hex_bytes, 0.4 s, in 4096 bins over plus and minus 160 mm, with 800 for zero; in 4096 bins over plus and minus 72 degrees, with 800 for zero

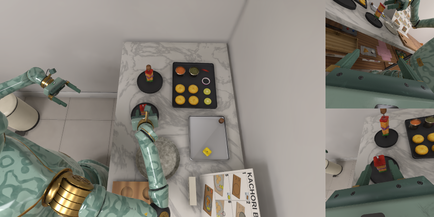R -81 902 374, -12 63 76, 99 0 15, 49. L -474 971 483, 84 33 -43, -30 -39 -87, 110. Base. Camera 1039, 1 92 40, 100 -1 0

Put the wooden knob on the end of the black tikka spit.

6DAA2E5F27948038588D6800800800800800800000800800800
